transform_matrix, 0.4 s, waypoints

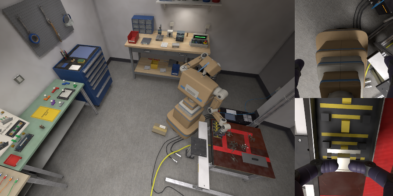R -85 -529 44, 0 -1 -100, 62 -78 0, 13, tips 0 -16 130, 0 14 130. L 283 -26 337, 0 0 -100, 0 -100 0, 126, tips 0 75 146, 0 -74 147. Base. Camera -1148 -536 1673, 36 51 -78, 79 -61 -4
right matrix: 0.782 0.623 -0.002 -0.085 0.623 -0.782 -0.006 -0.529 -0.005 0.004 -1.000 0.044; gripper: 0.013; thumb: 0.000 -0.016 0.130; index: 0.000 0.014 0.130
left matrix: 1.000 0.000 -0.002 0.283 0.000 -1.000 0.002 -0.026 -0.002 -0.002 -1.000 0.337; gripper: 0.126; thumb: 0.000 0.075 0.146; index: 0.000 -0.074 0.147
base: 0.000 0.000 0.000

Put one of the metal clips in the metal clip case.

right matrix: 0.781 0.624 -0.006 -0.085 0.624 -0.781 0.000 -0.530 -0.005 -0.003 -1.000 0.034; gripper: 0.000; thumb: 0.000 -0.013 0.128; index: 0.000 0.008 0.128
left matrix: 1.000 0.000 -0.002 0.283 0.000 -1.000 0.001 -0.026 -0.002 -0.001 -1.000 0.337
